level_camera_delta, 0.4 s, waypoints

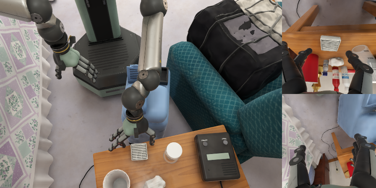R -272 712 437, 7 99 -12, 100 -7 -4, 126, tips 0 -75 145, 23 74 147, 0 74 147, -23 74 147. L -28 816 189, 3 91 -40, 100 0 8, 92, tips 0 56 145, 23 -102 129, 0 -54 147, -23 -102 129. Camera 879, -2 90 44, 100 2 0

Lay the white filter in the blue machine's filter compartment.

R500510500 L500510500500500500499t500499500i500500500m500500500r500500500
